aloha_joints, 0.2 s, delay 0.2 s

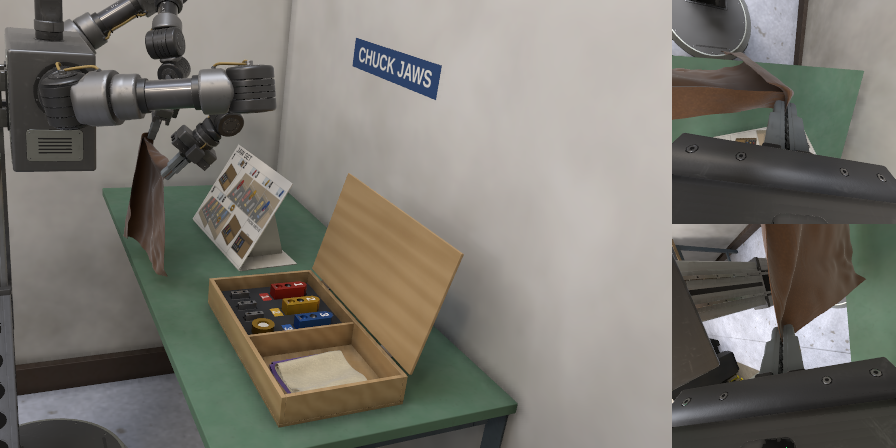R joints 102 28 -104 122 -57 42 -74, 309 -114 338, -62 22 -75, 77 0 -64, 2. L joints 128 4 -115 132 -63 35 -158, 322 153 368, -19 36 -91, 15 93 33, 2. Torso joints 923. Base. Camera -55 -1774 880, 43 83 -35, 90 -42 12
[2.227, 0.072, -2.009, 2.301, -1.098, 0.618, -2.760, 0.02, 1.789, 0.497, -1.820, 2.137, -1.001, 0.737, -1.286, 0.02, 0.923, 0.000, 0.000, 0.000]

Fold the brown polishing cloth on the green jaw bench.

[2.210, 0.055, -2.013, 2.290, -1.097, 0.627, -2.775, 0.00, 1.811, 0.475, -1.822, 2.127, -1.029, 0.802, -1.298, 0.00, 0.923, 0.000, 0.000, 0.000]
